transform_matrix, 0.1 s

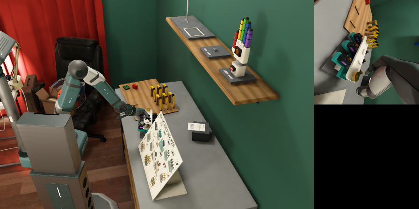R 296 -448 135, -21 -62 -76, 94 -33 0, 26, tips 15 18 124, 15 75 125, 6 44 75. Base. Camera -1068 -619 1258, 81 7 -58, 8 -100 0
matrix: 0.248 0.945 -0.213 0.296 0.715 -0.327 -0.618 -0.448 -0.653 0.001 -0.757 0.135; gripper: 0.026; thumb: 0.015 0.018 0.124; index: 0.015 0.075 0.125; middle: 0.006 0.044 0.075
base: 0.000 0.000 0.000

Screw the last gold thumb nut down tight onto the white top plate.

matrix: 0.242 0.948 -0.208 0.301 0.717 -0.319 -0.619 -0.445 -0.653 0.001 -0.757 0.122; index: 0.015 0.075 0.126
